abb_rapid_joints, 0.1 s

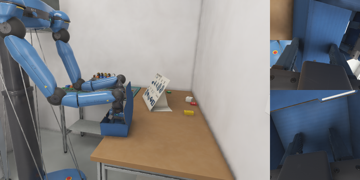R joints -19 21 74 14 -91 -66, 530 -1 19, -2 25 -97, 100 -7 -4, 56. L joints 2 12 94 31 -101 5, 520 118 84, 7 -51 -86, -3 -86 51, 65. Torso joints 758. Base. Camera 706 -943 507, -8 96 -25, 100 9 3
T_ROB_R: MoveAbsJ [-19.3,20.9,73.6,14.0,-91.0,-65.9], vmax, fine, tool0;
T_ROB_R: g_MoveTo 55.9;
T_ROB_L: MoveAbsJ [2.0,11.7,94.0,31.1,-100.5,4.9], vmax, fine, tool0;
T_ROB_L: g_MoveTo 65.3;
Set_torso [758.5];
Set_base [0.0,0.0,0.0];

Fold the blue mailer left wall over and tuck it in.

T_ROB_R: MoveAbsJ [-19.1,21.4,71.8,14.2,-90.6,-66.0], vmax, fine, tool0;
T_ROB_R: g_MoveTo 56.4;
T_ROB_L: MoveAbsJ [-0.6,11.8,93.7,25.4,-99.8,5.2], vmax, fine, tool0;
T_ROB_L: g_MoveTo 56.2;
Set_base [0.1,0.0,0.0];
